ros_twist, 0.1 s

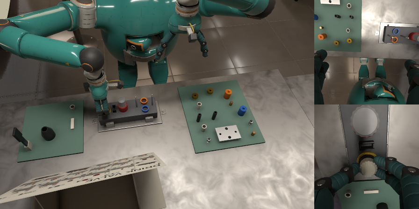R 450 -191 81, 1 -2 -100, 100 0 1, 21, tips 0 -18 145, 12 20 147, -12 20 146. L 431 86 289, 0 0 -100, 0 -100 0, 126, tips 0 75 145, 12 -74 147, -12 -74 147. Base. Camera 979 -81 821, -56 9 -82, 16 99 1

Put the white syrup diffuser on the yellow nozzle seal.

right_twist: {linear: {x: -0.004, y: 0.004, z: -0.007}, angular: {x: 0.00, y: 0.00, z: 0.00}}
right_gripper: {position: 0.007}
right_thumb: {thumb_x: 0.000, thumb_y: 0.000, thumb_z: 0.000}
right_index: {index_x: 0.000, index_y: 0.000, index_z: 0.000}
right_middle: {middle_x: 0.000, middle_y: 0.000, middle_z: 0.000}
left_twist: {linear: {x: 0.000, y: 0.000, z: 0.000}, angular: {x: 0.00, y: 0.00, z: 0.00}}
left_gripper: {position: 0.126}
left_thumb: {thumb_x: 0.000, thumb_y: 0.000, thumb_z: 0.000}
left_index: {index_x: 0.000, index_y: 0.000, index_z: 0.000}
left_middle: {middle_x: 0.000, middle_y: 0.000, middle_z: 0.000}
cmd_vel: {linear: {x: 0.000, y: 0.000}, angular: {z: 0.00}}
